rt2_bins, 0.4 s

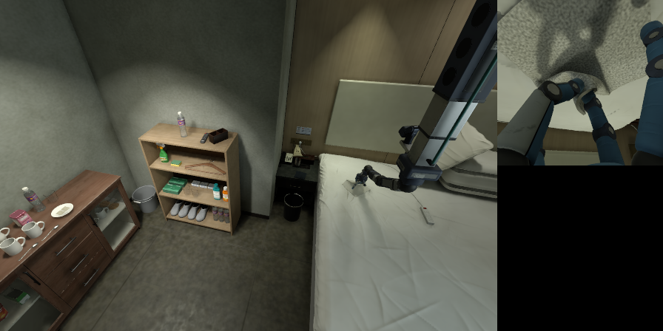R 616 25 64, 34 2 -94, 58 78 23, 0, tips 0 -4 147, 90 0 145, -1 9 151, -89 0 145. Base. Camera -1224 819 1529, 79 13 -60, 16 -99 0

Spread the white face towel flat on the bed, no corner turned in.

0 128 128 128 128 128 128 255 128 128 128 128 128 128 128 128 128 128 128 128 30 137 128
